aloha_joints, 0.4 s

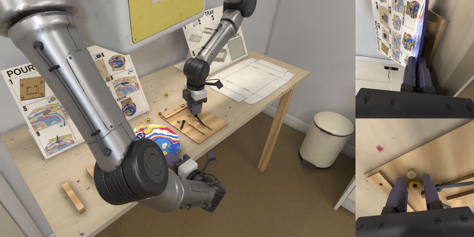R joints -21 59 -74 124 -7 -63 23, -10 -264 26, 0 0 -100, -88 47 0, 30. L joints -38 8 -67 55 -139 -90 46, -84 19 28, 97 -22 0, 0 0 -100, 4. Torso joints 542. Base. Camera -399 448 624, 43 -65 -63, -83 -56 1
[-0.660, 0.137, -1.178, 0.964, -2.425, -1.577, 0.806, 0.04, -0.358, 1.033, -1.291, 2.169, -0.124, -1.106, 0.404, 0.31, 0.542, 0.000, 0.000, 0.000]

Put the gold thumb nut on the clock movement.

[-0.658, 0.137, -1.179, 0.964, -2.425, -1.577, 0.809, 0.00, -0.353, 1.022, -1.289, 2.145, -0.119, -1.092, 0.400, 0.31, 0.542, 0.000, 0.000, 0.000]
